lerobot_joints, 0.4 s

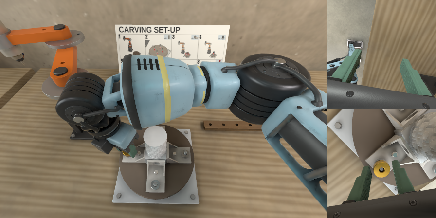R joints 120 -9 -92 90 -90 97 -55, 383 105 83, 0 -15 -99, -44 -89 13, 36. L joints 106 113 -56 132 -72 101 -68, 262 480 207, 1 1 -100, 100 -2 1, 68. Torso joints 352. Base. Head 0 50. Camera 210 0 468, 64 0 -77, 0 -100 0
{"right_j1.pos": 120.1, "right_j2.pos": -8.7, "right_j3.pos": -91.6, "right_j4.pos": 89.7, "right_j5.pos": -89.6, "right_j6.pos": 97.0, "right_j7.pos": -55.3, "right_grip.pos": 33, "left_j1.pos": 106.3, "left_j2.pos": 113.3, "left_j3.pos": -55.9, "left_j4.pos": 132.5, "left_j5.pos": -72.1, "left_j6.pos": 100.8, "left_j7.pos": -68.3, "left_grip.pos": 62, "t1.pos": 352.0, "forward.pos": 0.0, "left.pos": 0.0, "turn_left.pos": 0.0, "pan.pos": 0.0, "tilt.pos": 50.0}

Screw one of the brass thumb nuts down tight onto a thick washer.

{"right_j1.pos": 119.9, "right_j2.pos": -8.6, "right_j3.pos": -91.5, "right_j4.pos": 89.9, "right_j5.pos": -89.9, "right_j6.pos": 97.0, "right_j7.pos": -100.5, "right_grip.pos": 33, "left_j1.pos": 106.3, "left_j2.pos": 113.3, "left_j3.pos": -55.9, "left_j4.pos": 132.4, "left_j5.pos": -72.1, "left_j6.pos": 100.8, "left_j7.pos": -68.3, "left_grip.pos": 62, "t1.pos": 352.0, "forward.pos": 0.0, "left.pos": -0.1, "turn_left.pos": 0.0, "pan.pos": 0.1, "tilt.pos": 50.0}
